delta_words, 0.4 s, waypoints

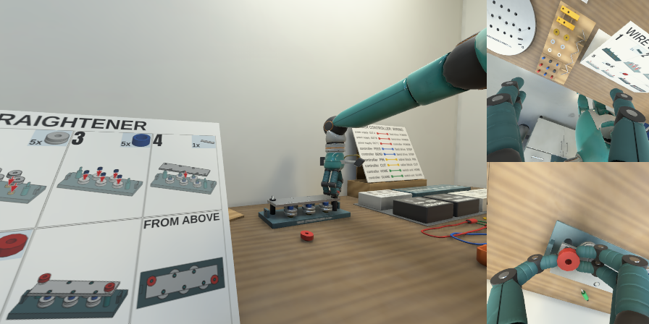R 311 136 551, 0 100 0, -72 0 -70, 21, tips 0 -20 129, 12 19 130, -12 17 129. L -464 -174 8, 0 100 0, 75 0 66, 126, tips 0 75 145, 12 -74 147, -12 -74 147. Base. Head -41 2. Camera 203, 0 4 100, 100 0 0

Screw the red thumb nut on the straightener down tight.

R left 1 near 1 cw 56 close 16t500507498i500495498m500497499 L right 0 B500500500 E501500
